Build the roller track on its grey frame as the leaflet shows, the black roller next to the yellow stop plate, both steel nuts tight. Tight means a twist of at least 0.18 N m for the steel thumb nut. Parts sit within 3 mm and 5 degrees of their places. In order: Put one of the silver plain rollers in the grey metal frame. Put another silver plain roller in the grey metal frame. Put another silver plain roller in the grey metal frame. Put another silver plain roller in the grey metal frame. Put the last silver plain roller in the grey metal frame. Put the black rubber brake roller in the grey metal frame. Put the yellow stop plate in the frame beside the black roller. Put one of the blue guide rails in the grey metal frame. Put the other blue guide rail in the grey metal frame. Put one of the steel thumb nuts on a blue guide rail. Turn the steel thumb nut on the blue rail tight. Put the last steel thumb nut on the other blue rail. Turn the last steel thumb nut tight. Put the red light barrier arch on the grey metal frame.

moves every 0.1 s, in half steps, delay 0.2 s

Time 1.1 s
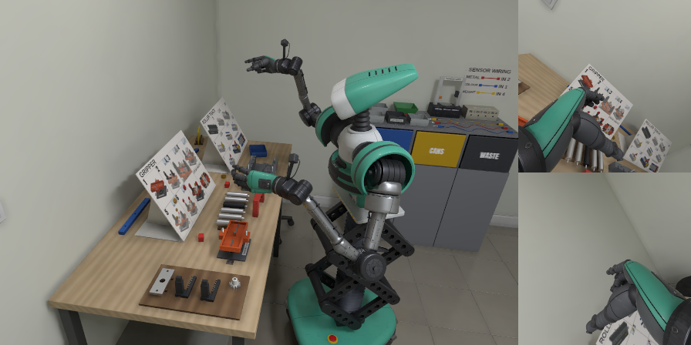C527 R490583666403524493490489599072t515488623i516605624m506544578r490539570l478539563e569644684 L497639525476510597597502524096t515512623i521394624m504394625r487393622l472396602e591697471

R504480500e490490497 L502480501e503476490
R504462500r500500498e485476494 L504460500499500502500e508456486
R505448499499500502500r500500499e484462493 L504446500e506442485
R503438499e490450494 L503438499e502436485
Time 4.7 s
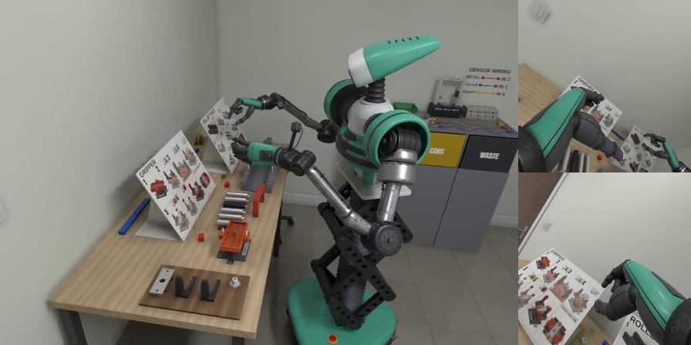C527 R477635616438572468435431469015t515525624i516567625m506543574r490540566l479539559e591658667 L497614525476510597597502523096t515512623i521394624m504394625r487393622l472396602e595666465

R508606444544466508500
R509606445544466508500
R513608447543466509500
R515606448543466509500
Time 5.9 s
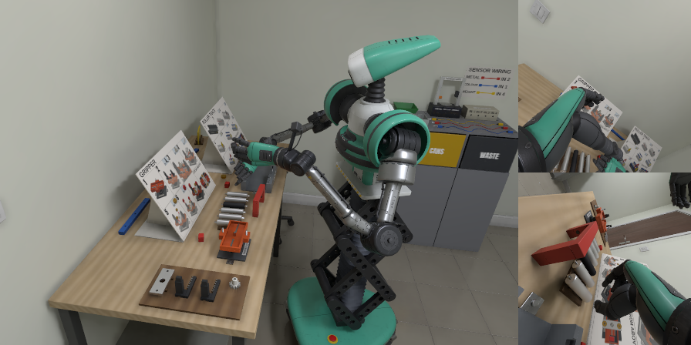C527 R483693590437577490488478403017t515524624i515569625m506544574r490540566l479539560e578650672 L497614525476510597597502523096t515512623i521394624m504394625r487393622l472396602e595666465

hold
hold
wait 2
R499506497
R500516493
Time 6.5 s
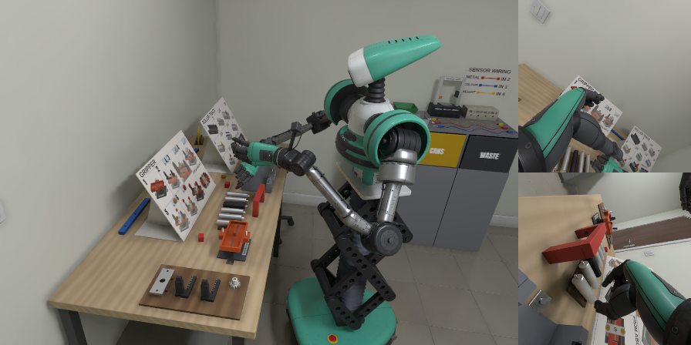C527 R484694590437577491490480403017t515524624i515569625m506544574r490540566l479539560e577650672 L497614525476510597597502523096t515512623i521394624m504394625r487393622l472396602e595666465

R499526490
R497532489500502500500
R499534490
R501534491
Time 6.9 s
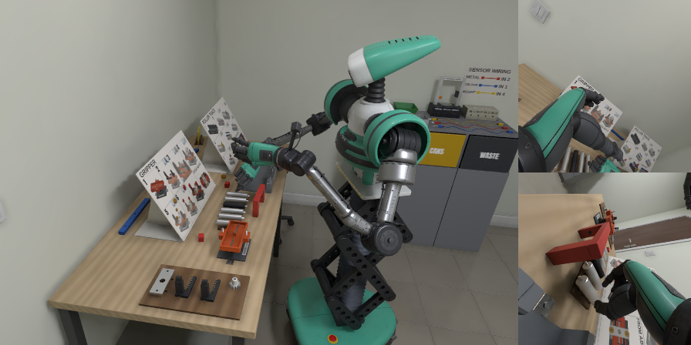C527 R483699588437577491489480403017t515524624i515569625m506544574r490540566l479539560e577653669 L497614525476510597597502523096t515512623i521394624m504394625r487393622l472396602e595666465

R499526495
R500518496
R501510498
hold
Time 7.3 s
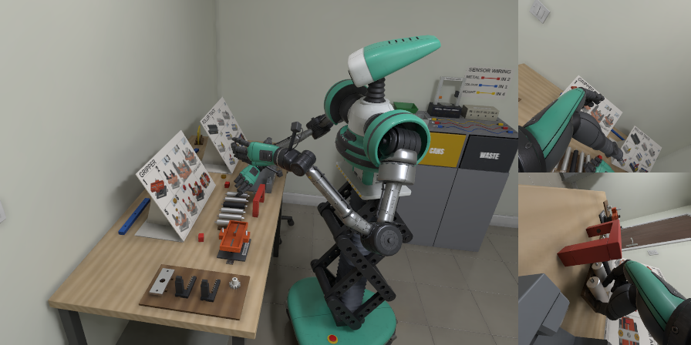C527 R483704587437577491489480403017t515524624i515568625m506543574r490540566l479539560e577655667 L497614525476510597597502523096t515512623i521394624m504394625r487393622l472396602e595666465

hold
Rt502503500i500499500
Rt502505500i500497500
hold
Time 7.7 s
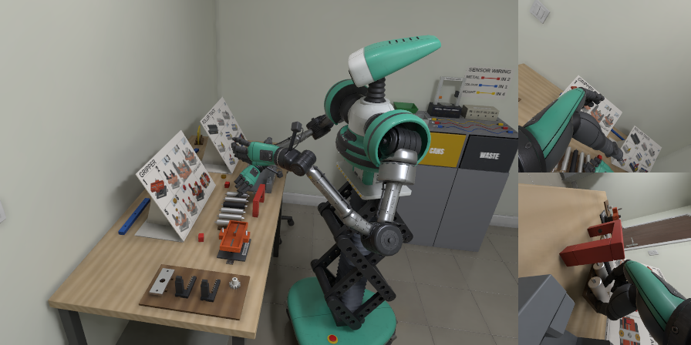C527 R483705587437577492489480403016t513525624i515568625m506543574r490540566l479539560e577655667 L497614525476510597597502523096t515512623i521394624m504394625r487393622l472396602e595666465

Rt502500500i500496500
Rt502501500i500501500
Rt503506499i501496499m500500499r500500499l500500499
Rt504513497i502490497m500500497r500500497l500500497
Rt504518495i502485495l501500497
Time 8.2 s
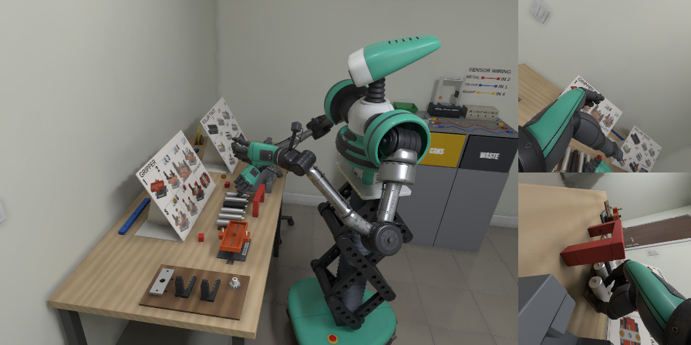C527 R483705587437577492489480403013t513526624i515565625m506543574r490540566l479539559e577655667 L497614525476510597597502523096t515512623i521394624m504394625r487393622l472396602e595666465

R501500498m500500497r500500497
R500484500m500500497r500500497l501501498
R499464502501502498500i502487496m500500497l501501498
R499436509501506498500t503514497i502489497m500500497r500500497l500500498
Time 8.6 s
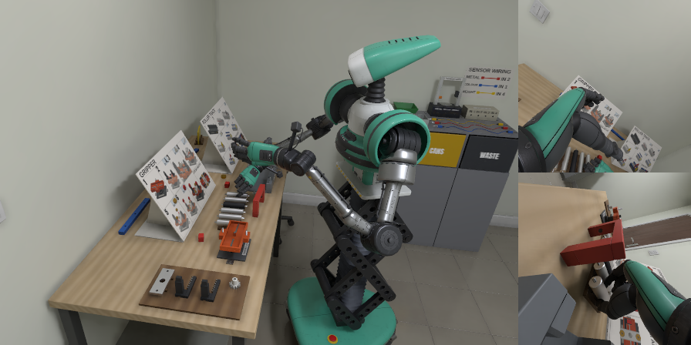C527 R483704587437577492489480403010t513528624i515563624m506544570r490540562l479539556e577655667 L497614525476510597597502523096t515512623i521394624m504394625r487393622l472396602e595666465

R502418515502508497500t501508499i501494499m500500497r500500497l500500498e508486514
R509404528505510496500t501506499i501495499m500500497l500500498
R512404542506510494500t501508498i501493498m500500497r500501497l500501498
R518414560506510490500t500510497i501490497m500500497l500501498
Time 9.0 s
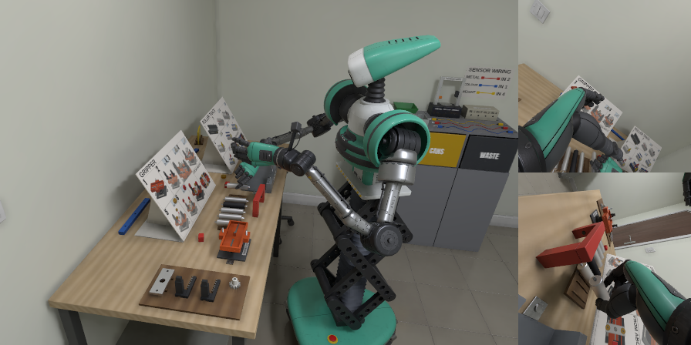C527 R484689590439579496484482403010t514529624i516564625m507544566r490540559l479540553e578652670 L497614525476510597597502523096t515512623i521394624m504394625r487393622l472396602e595666465

R523426572507508488500t500511497i501489497m500501498
R525442575509504489500t501513496i502487496r499501499l500501499e522406553
R526458574509502489500t501514496i502486496m500501499e533426538
R530474571508498491500t502515496i502485495r500502499e547466519
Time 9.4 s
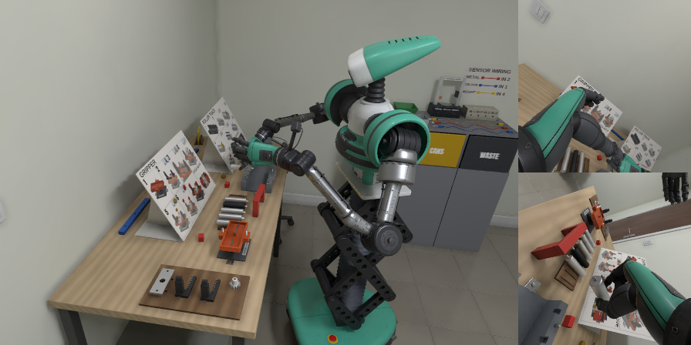C527 R488674603444583503478488403010t513529624i515564625m507544563r490541557l478541551e581636681 L497614525477510597597502523096t515512623i521394624m504394625r487393622l472396602e595666465

R531486572509498493500e561502504
R538496581509496496500
R545504589508496498500
R550518595509494501500
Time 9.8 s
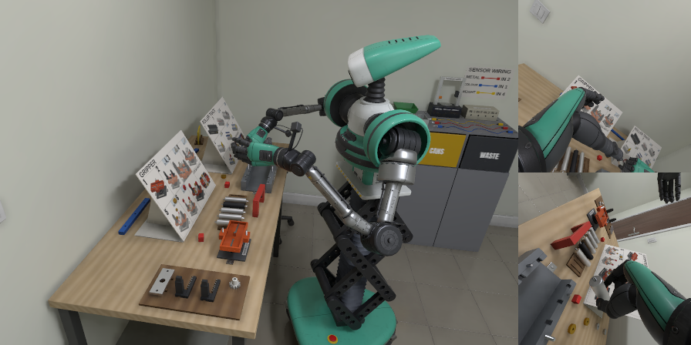C527 R494671617447585506479494402010t513529624i515563625m507545563r490543556l478542551e593634682 L497614524476510597597502523096t515512623i521394624m504394625r487393622l472396602e595666465

R550530595507496504500
R551542591506496506500
R548548584505496508500
R541552571505498508500
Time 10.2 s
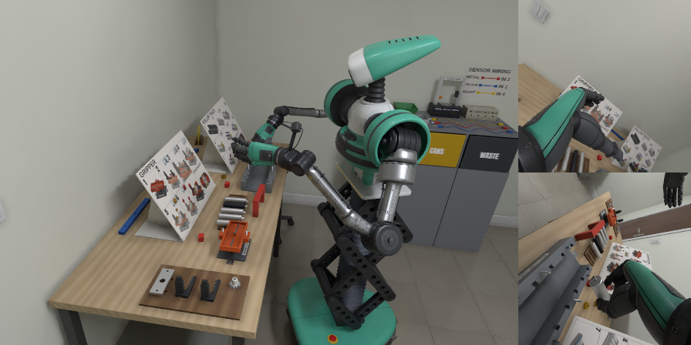C527 R504675636444583508483498402010t513529624i515563625m507545563r490543556l478542551e612642676 L497614525477510597597502523096t515512623i521394624m504394625r487393622l472396602e595666465

R533550557505500508500
R523540539504500505500t501513496i502487496
R514528523502500504500t501508498i502492498
R507516511t500506498i501493498
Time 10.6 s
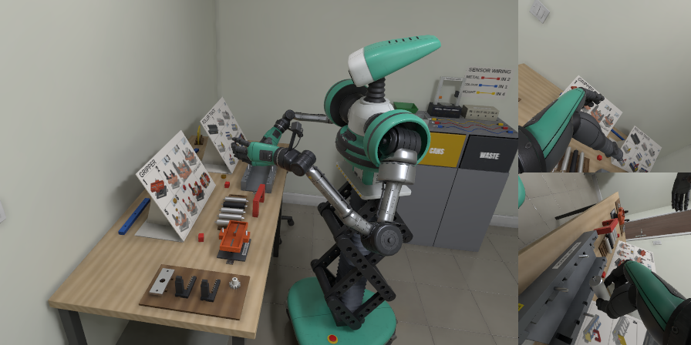C527 R510684647440579509484499401010t513529624i515563625m507545563r490543556l478542551e623645669 L497614525476510597597502523096t515512623i521394624m504394625r487393622l472396602e595666465

R502506504502500501500t500506499i501494499
Rr499500500
R500498500m500500501
hold
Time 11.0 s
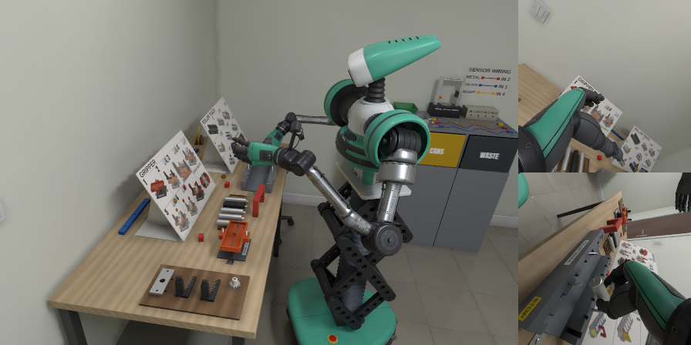C527 R511686649439579510484500401011t513528624i516564625m507545563r490543556l478542551e625646668 L497614525476510597597502523096t515512623i521394624m504394625r487393622l472396602e595666465

hold
R499508497498500492500
R499516495498500485500
R498520496498500480500
R497518498497500482500
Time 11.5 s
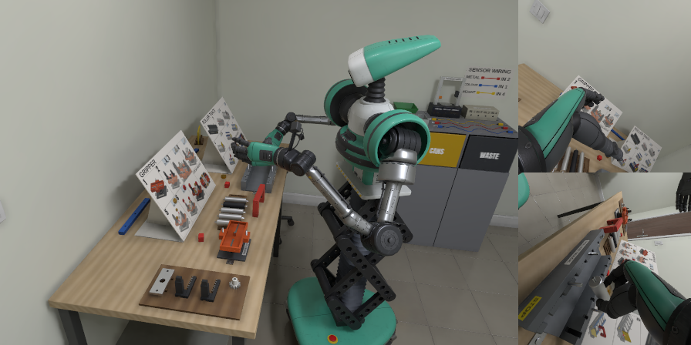C527 R511688649442581509484500401011t512528624i516564625m507545563r490543556l478542551e623645670 L497614525476510597597502523096t515512623i521394624m504394625r487393622l472396602e595666465

R498516499497500489500
R500516500499500495500
R498514499
R496512500e492496505
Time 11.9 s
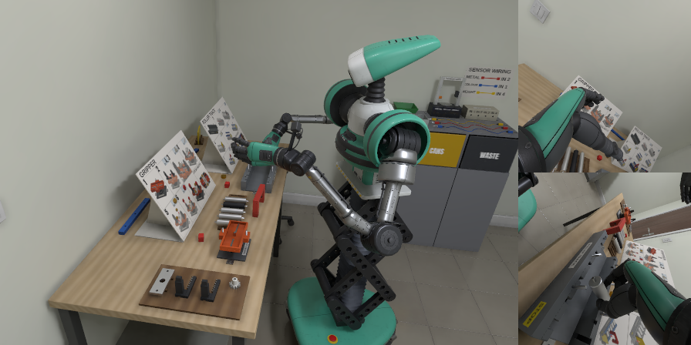C527 R511692648450586508484500401011t512528624i516564625m507545563r490543556l478542551e619644672 L497614525476510597597502523096t515512623i521394624m504394625r487393622l472396602e595666465

R495512501499500502500
R495514501500500504500
R498514499501500510500
R503514499504500516500
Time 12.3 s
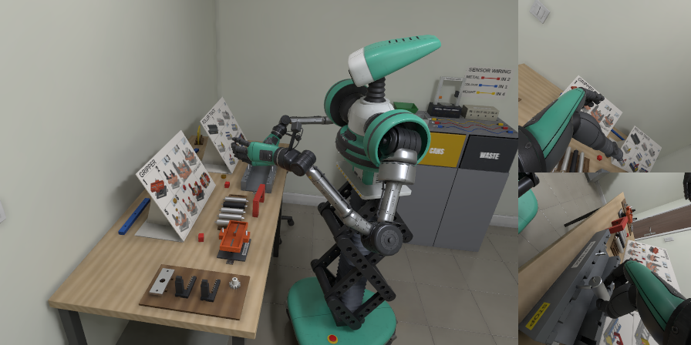C527 R510694648450586508485500401011t512528624i516564625m507545563r490543556l478542551e618644672 L497614525476510597597502523096t515512623i521394624m504394625r487393622l472396602e595666465

R505518499505500519500t501508498i501492497
R505518499503500518500t501506499i501493498
R503512499502500513500i501494498
hold
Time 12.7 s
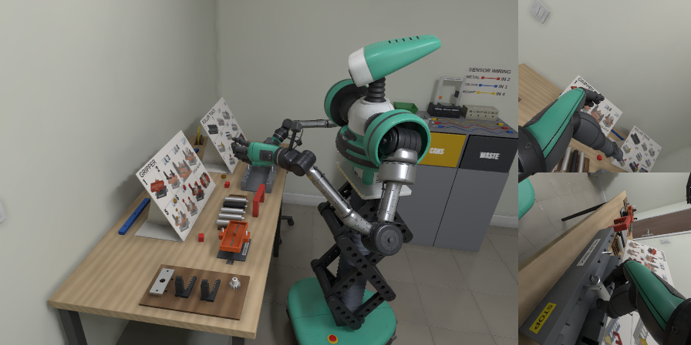C527 R511698648441580510484500401011t513528624i516564625m507545564r490543556l478542551e623647668 L497614525476510597597502523096t515512623i521394624m504394625r487393622l472396602e595666465

R500500500
hold
hold
Rt500503499i500497499
Rt500499500i500499500
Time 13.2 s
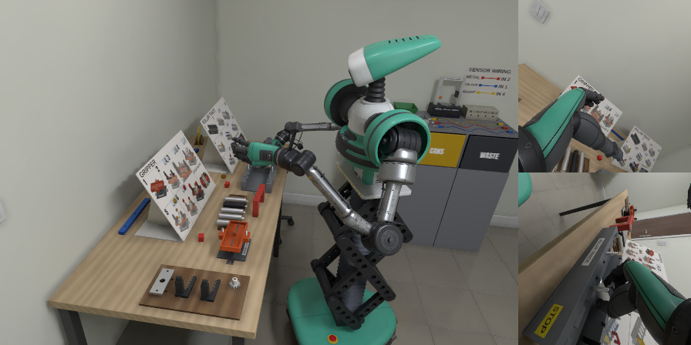C527 R511699648438578510484500401013t513527624i516564625m507545564r490543556l478542551e624648667 L497614525476510597597502523096t515512623i521394624m504394625r487393622l472396602e595666465

Ri500501500
Rt500498500i500502500
Rt500498500i500502500
Rt500498500i500502500
Rt501498500m500499503r500499502l500499501
Ri499502500m500499506r501497503l501497503
R499492497m500499507r500498506l501498505
R499476495498500499500t501500500m500500506r500499504l500499503
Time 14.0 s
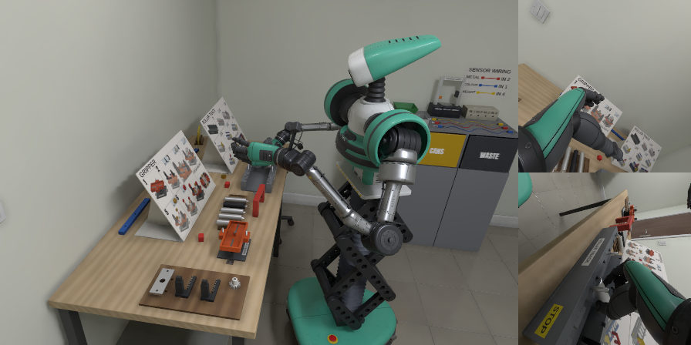C527 R511699648438578510484500401016t514524624i516567625m507544566r490541558l478540552e624648667 L497614525476510597597502523096t515512623i521394624m504394625r487393622l472396602e595666465

R494458483498500496500i500501500m500500502r500500503l500500502
R488442465497500493500m500500502r500500502l500500502
R480436444495498492500m499500502r500500502
R473440424492498493500r500500502
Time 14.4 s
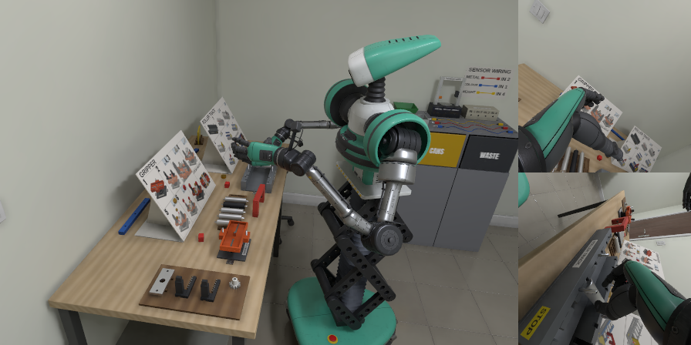C527 R510691645440580509484499401017t515524624i515569625m507544572r490540562l478539556e622646669 L497614525476510597597502523096t515512623i521394624m504394625r487393622l472396602e595666465

R465450410490498494500m500500502r500500502l501500502e441490532
R463460401489498496500r500500502e431488533
R460470399489498498500m500500501r500500502e423492528
R459480397488498500500l500500501
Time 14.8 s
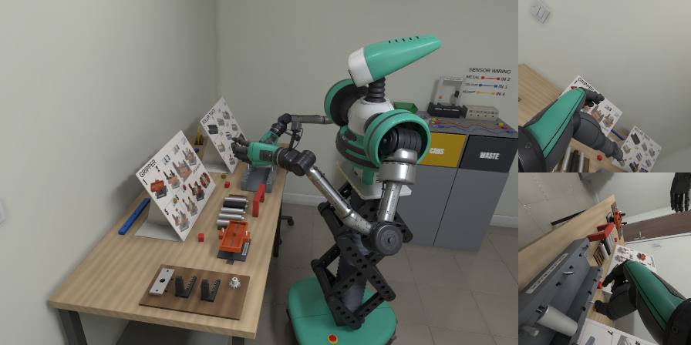C527 R504681628444583503486494401017t515524624i515570625m506543574r490540565l479539559e611644675 L497614525476510597597502523096t515512623i521394624m504394625r487393622l472396602e595666465

R456488397489498503500
R457498400489498503500
R455510403489498503500e420528482
R456524406490498506500e431554459
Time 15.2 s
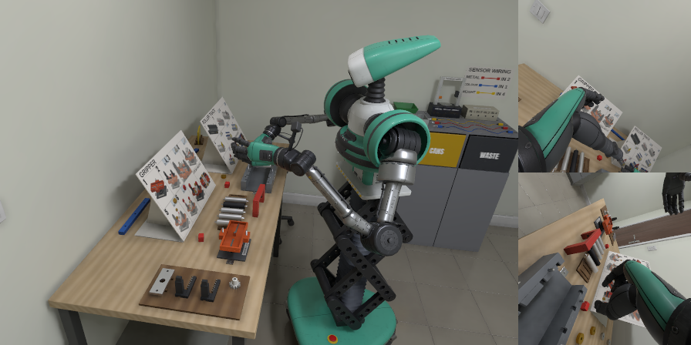C527 R496679607444583498486488402017t515524624i515570625m506543574r490540566l479539559e594643678 L497614525476510597597502524096t515512623i521394624m504394625r487393622l472396602e595666465

R456536406491498507500
R460548411492498505500
R463552417495496504500
R469556430495496504500
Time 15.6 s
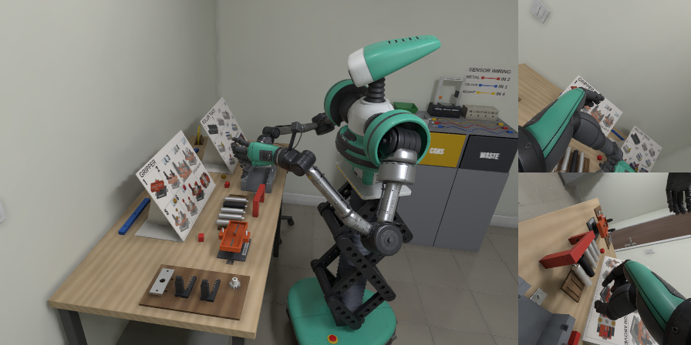C527 R487685589442581493487483402017t515524624i515570625m506543574r490540566l479539560e581655668 L497614525476510597597502524096t515512623i521394624m504394625r487393622l472396602e595666465

R478550447
R487538464498498503500
R493522480
R496510491
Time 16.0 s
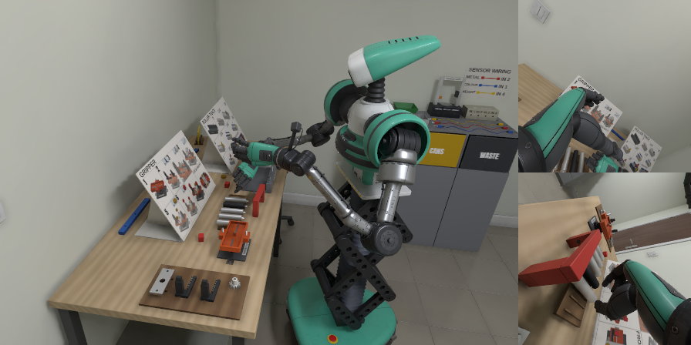C527 R482695578441580491489481403017t515524624i515570625m506543574r490540566l479539560e576663659 L497614525476510597597502523096t515512623i521394624m504394625r487393622l472396602e595666465

hold
hold
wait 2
R501508498
R501516498
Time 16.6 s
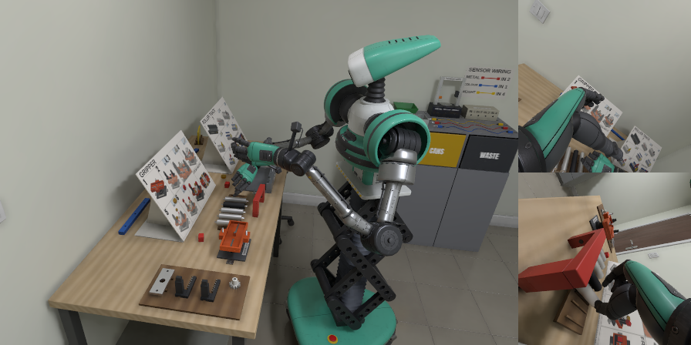C527 R482696577440580490490480403017t515524624i515570625m506543574r490540566l479539560e576664657 L497614525476510597597502523096t515512623i521394624m504394625r487393622l472396602e595666465

R499524497
R499526497
R500530496
R501528494
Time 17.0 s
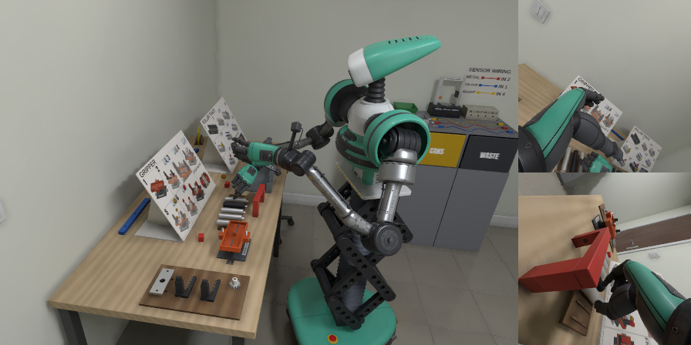C527 R481701577440580490490480403017t515524624i515570625m506543574r490540566l479539560e576664657 L497614525476510597597502523096t515512623i521394624m504394625r487393622l472396602e595666465

R500522496500502500500
R499516497
R499514497i500502501
hold
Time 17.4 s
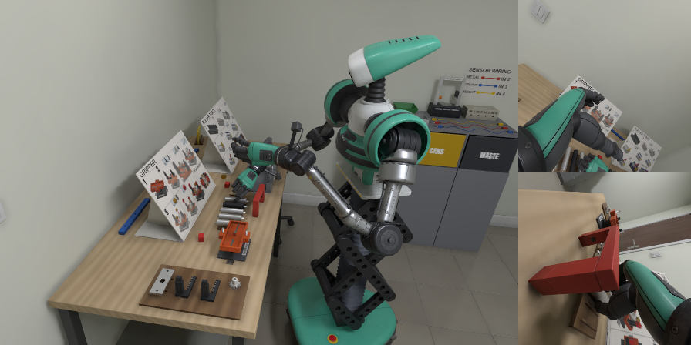C527 R482704576440579490489480403016t513525624i515567625m506543574r490540566l479539560e577665655 L498614525476510597597502523096t515512623i521394624m504394625r487393622l472396602e595666465

Rt502505500i500498501
Rt502500500i500497500
Ri500496500
Rt503503499i500498499
Rt504509498i501494498m500500498r500501498l500500498
Rt504516497i501489496m500500497r500500497l501500497
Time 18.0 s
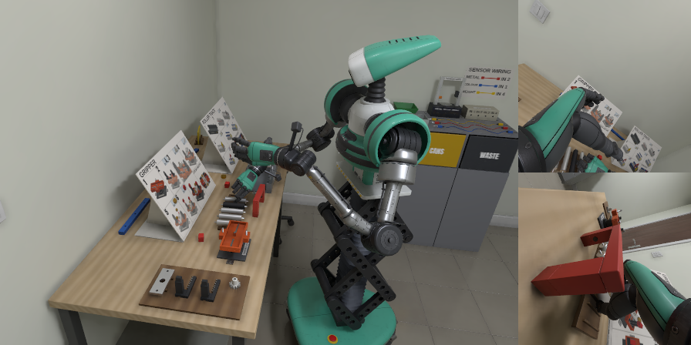C527 R482705576440579491489481403013t512525624i515564625m506543574r490540566l479539560e577666655 L498614525476510597597502523096t515512623i521394624m504394625r487393622l472396602e595666465

Rt505518496i502487496m500500497
Rm500500497r500500497l501501497
R499496502i502487496m500500497r500500497
R500480507501500498500m500500497r500500497l500500498
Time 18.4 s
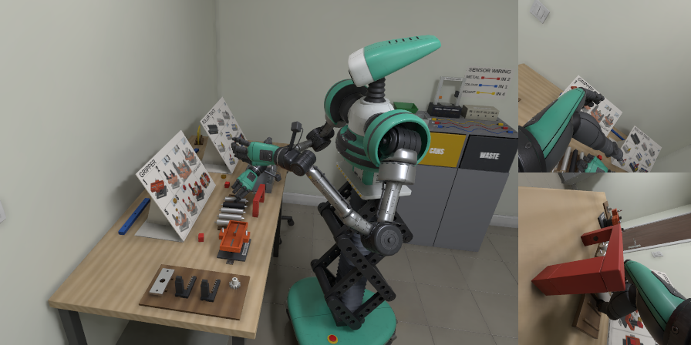C527 R481705576440579491489481403010t512528624i516562624m506544571r490540563l479539556e577666655 L497614525476510597597502523096t515512623i521394624m504394625r487393622l472396602e595666465

R499454521503502499500t504516496m500500497r500500497l500500498e502490515
R500428539505504499500t501510498i501491498m500500497l500500498e502480527
R504416556508504498500t500506499i501495499m500500497r500501497l500501498e504468540
R510412569510504499500t500508498i501493498m500500497l500501498
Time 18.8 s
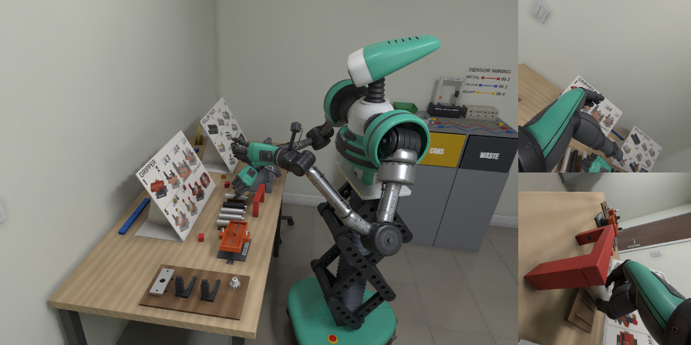C527 R481697580440580493487483402010t514528624i515563625m506544567r490540559l479540554e577664658 L497614524476510597597502523096t515512623i521394624m504394625r487393622l472396602e595666465

R520422580513506498500t500510497i502491497m500500497 L500500500
R533436589514506497500t500512497i501489497m500501498r500501498l500501499
R543450591515504495500t501513496i502488496
R552464592516502496500t501515496i502486496m500501499r499501499e554424562
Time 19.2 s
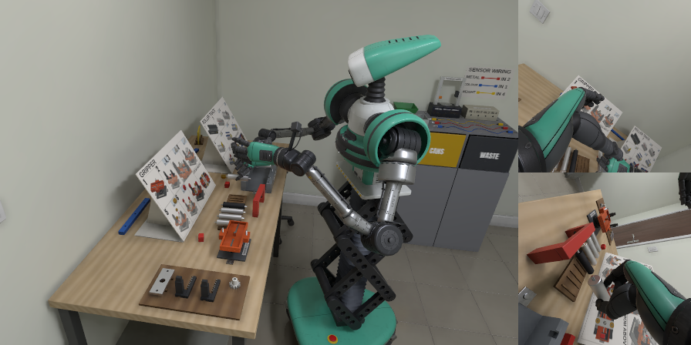C527 R485682596441581502484490402010t513528624i516563625m506544564r490541557l478541552e580653670 L497614524476510597597502523096t515512623i521394624m504394625r487393622l472396602e595666465

R556478589519500495500t501516496i502485495r499502499e565440543
R558490590520500493500t501515496e576464524
R558502590520500493500e585486506
R559518593521500496500
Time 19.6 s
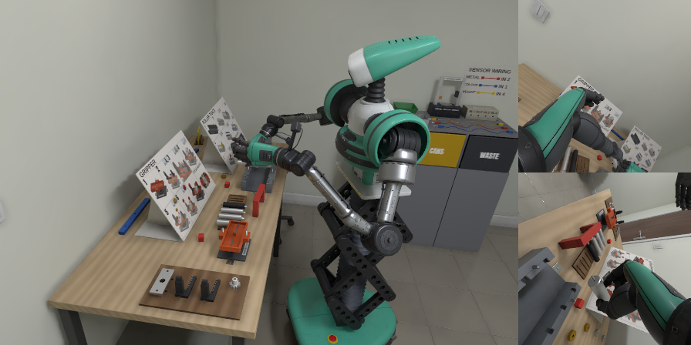C527 R496677613443582511484502401010t513528624i515563625m506545563r490543556l478541551e593641679 L497614525476510597597502523096t515512623i521394624m504394625r487393622l472396602e595666465

R553528590520500498500
R544536582520500498500
R534538564515500498500
R522534546512500500500
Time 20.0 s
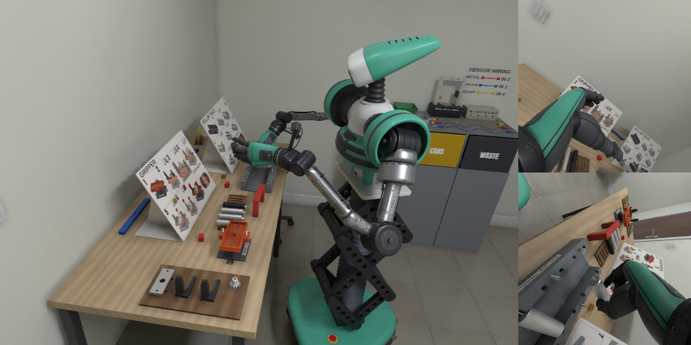C527 R506681631444580521484515402010t513528624i515563625m506545563r490543556l478541551e610641677 L497614524476510597597502523096t515512623i521394624m504394625r487393622l472396602e595666465

R512524526
R506512513t501513497i502488496
R502504504503500499500t500507498i501493498
Rt500506499i501495499
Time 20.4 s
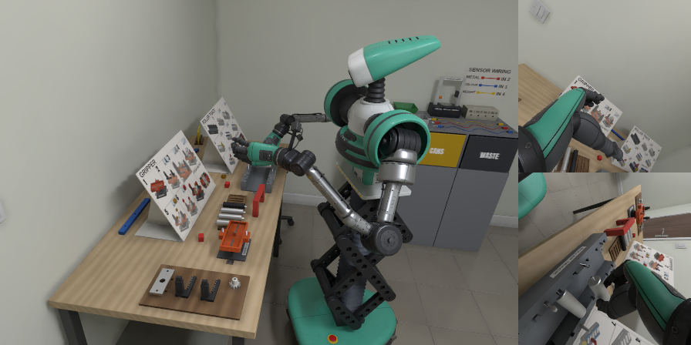C527 R509686638444579525484519403010t512528624i515563625m506545563r490543556l478541551e616641675 L497614525476510597597502523096t515512623i521394624m504394625r487393622l472396602e595666465

hold
Rm500500501r500500501
Ri501494498
hold
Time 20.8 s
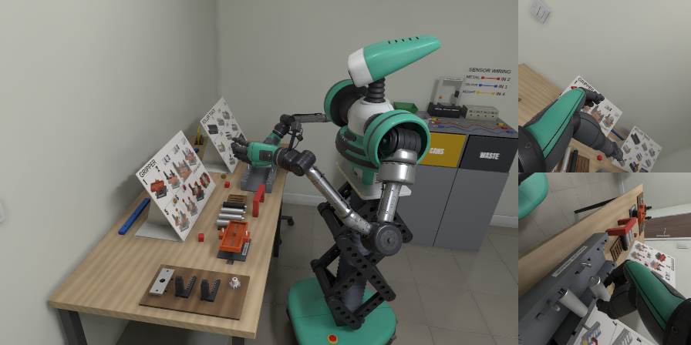C527 R509686638444579525485520403011t512528624i516563625m506545563r490543556l478541551e616641675 L497614525476510597597502523096t515512623i521394624m504394625r487393622l472396602e595666465

hold
R500508500498500492500
R498516499497502482500
R498522499495502476500
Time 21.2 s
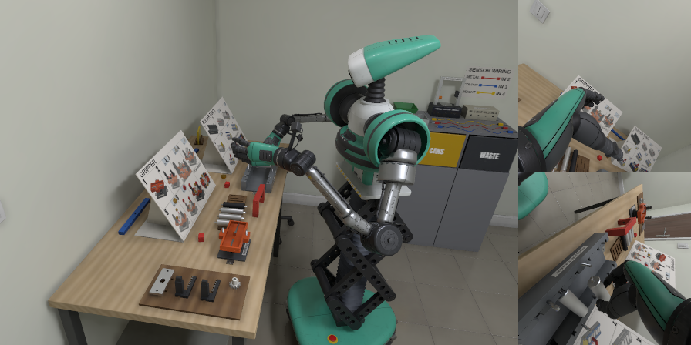C527 R509687638446580525485520403011t512528624i516563625m506545563r490543557l478541551e615641676 L497614524476510597597502523096t515512623i521394624m504394625r487393622l472396602e595666465

R498522499495502476500
R498520499498500485500
R498516499
R498514499
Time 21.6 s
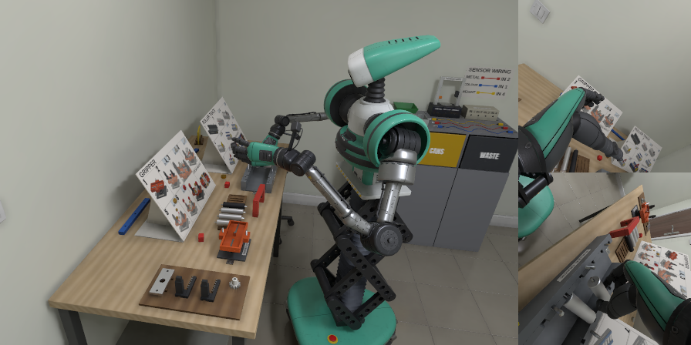C527 R509692637458588524487520403011t512528624i516563625m506545563r490543557l478541551e607639679 L497614525476510597597502523096t515512623i521394624m504394625r487393622l472396602e595666465

R496512502
R495512501499500502500
R496512500500500504500
R498514499501500510500
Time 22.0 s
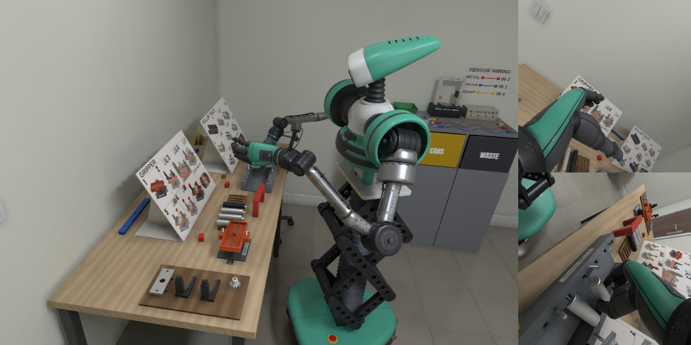C527 R508695638458588524487520403011t512528624i516563625m506545563r490543557l478541551e606639679 L497614524476510597597502523096t515512623i521394624m504394625r487393622l472396602e595666465

R503516499502500515500
R504518500503500518500
R505518499503500518500
R504512500502500513500
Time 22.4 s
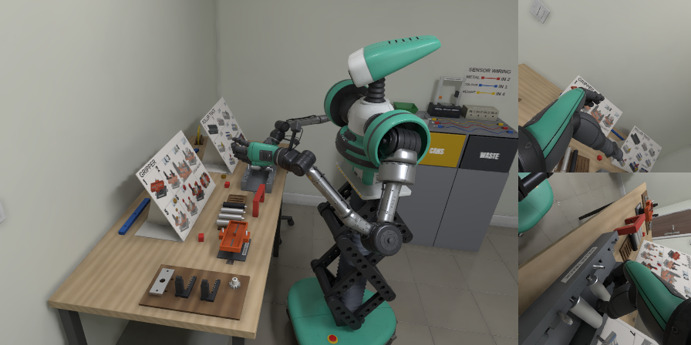C527 R508698637451583525485520403011t513528624i516563625m506545563r490543557l478541551e611641677 L497614524476510597597502523096t515512623i521394624m504394625r487393622l472396602e595666465

hold
R500500500
hold
hold
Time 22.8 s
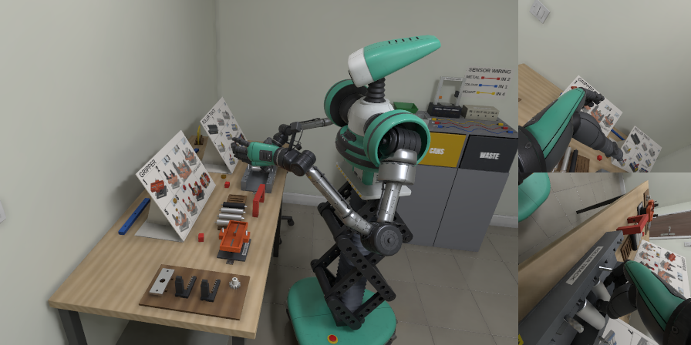C527 R509699638446580525484520403012t512527624i516563625m506545563r490543557l478541551e614642675 L497614525476510597597502523096t515512623i521394624m504394625r487393622l472396602e595666465

Rt500503499i500497499
Rt500499500i500499500
Ri500501500
Rt500499500i500502500
Rt500498500i500503500
hold
Ri500501500
Rt502499500i500501500m500499505r500500503l500499501
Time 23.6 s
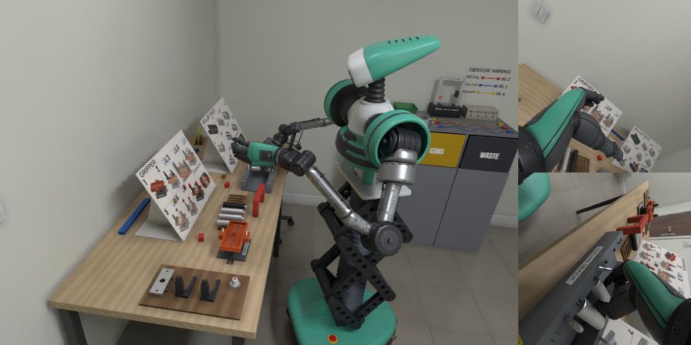C527 R509699638446580525484520403016t512525624i516567625m506545563r490543557l478541551e614642675 L497614525476510597597502523096t515512623i521394624m504394625r487393622l472396602e595666465

R499492495i500502500m500498507r500498506l501498505
R497478489t502500500m500499507r500499504l500499504
R490462473496502495500t502500500m500500505r500497504l500499503
R483448455492502490500m500500502r500498503l500500502
R474444434487502487500m500500502r500499503
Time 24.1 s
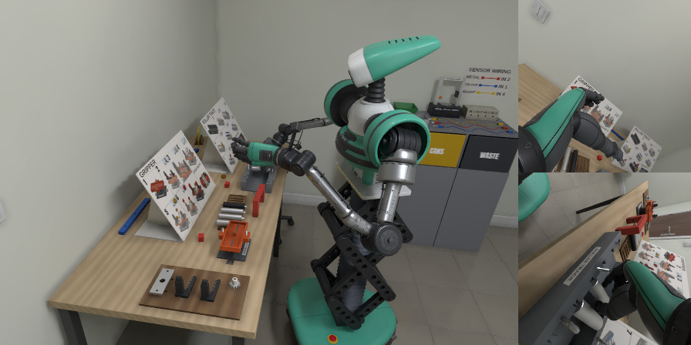C527 R508696636446580525484519403017t514524624i516569625m506543571r490542562l478540555e612642676 L497614525476510597597502523096t515512623i521394624m504394625r487393622l472396602e595666465

R468446418483502485500m500500502r500500502l501500502
R465454410481502484500r500500502
R465462410482500487500l500500502
R469472412484498488500l500500502
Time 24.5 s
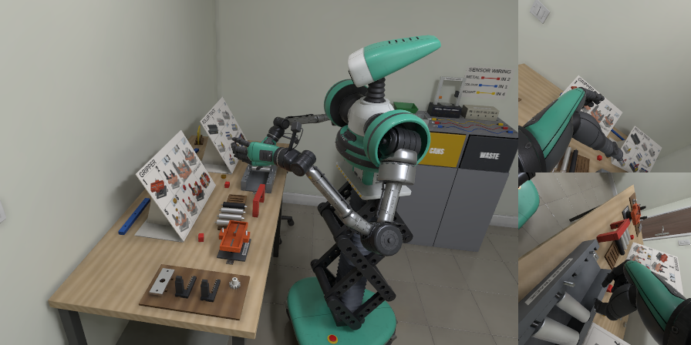C527 R503686622454587518484512402017t515524624i516569625m507543573r490540565l478539558e596641679 L497614525476510597597502524096t515512623i521394624m504394625r487393622l472396602e595666465

R470478414486496489500
R470484414486496489500
R468490409486496489500
R465494402489494487500
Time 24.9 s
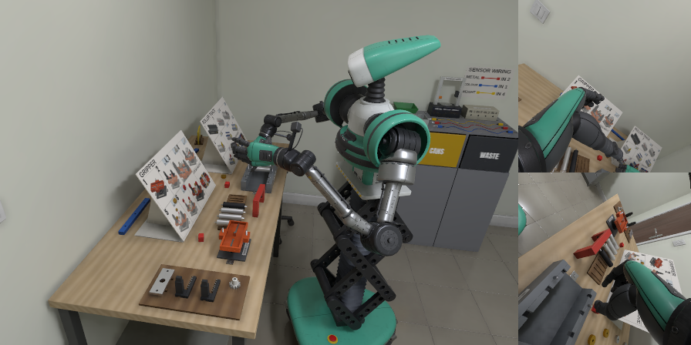C527 R498681605462592510485504401017t515524624i516569625m507543574r490540566l478539560e578642677 L497614525476510597597502524096t515512623i521394624m504394625r487393622l472396602e595666465

R465496395492494486500
R462500391496494484500
R463506390500496481500
R461510390504496481500
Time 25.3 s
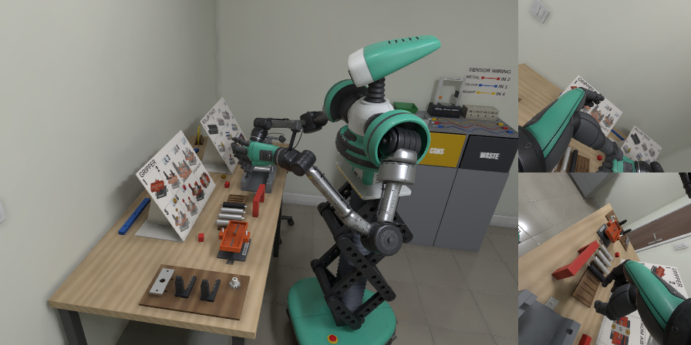C527 R491680585471596503488500401017t515524624i516569625m507543574r490540566l478539560e561653662 L497614525476510597597502524096t515512623i521394624m504394625r487393622l472396602e595666465

R462514391507498481500
R464518392508498479500
R466524393509500477500
R466530396511502478500
